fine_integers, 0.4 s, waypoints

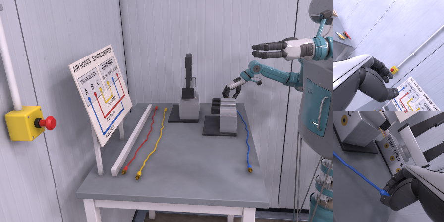R 366 -496 936, 15 -22 -96, 98 17 11, 10, tips 16 36 123, 21 60 124, 4 62 125. L 464 298 1363, 79 -61 -6, -61 -79 4, 26, tips 15 -26 124, 21 -67 125, 4 -67 125. Base. Camera 735 1157 1520, 0 -93 -36, -100 2 -5
36559,-49554,93561,18622,21929,-1048,1009,1603,3619,12280,2077,6042,12441,401,6215,12458,46415,29761,136335,19010,-6024,17706,2586,1525,-2637,12439,2106,-6740,12550,425,-6707,12539,0,0,0

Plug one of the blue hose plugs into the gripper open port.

40970,-47956,95618,12777,23047,-699,0,1700,4711,11887,2047,5254,12167,411,5963,12344,46426,29754,136328,19011,-6024,17703,2578,1521,-2684,12403,2102,-6710,12557,422,-6727,12543,-8,1,-2
